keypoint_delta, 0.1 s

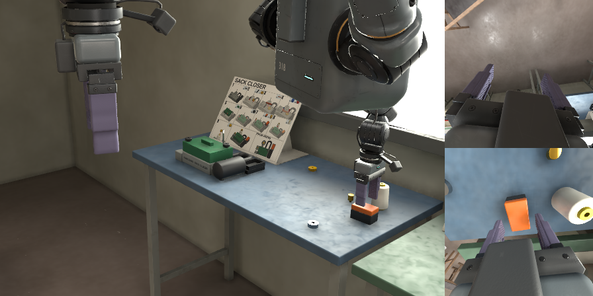R 439 657 1410, 0 100 0, 71 0 70, 62. L -152 197 620, 0 100 0, -31 0 95, 94. Base. Camera 1550, 0 33 94, 100 -1 0

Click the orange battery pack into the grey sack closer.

R500504500499501501499501501 L500500500 B500500500
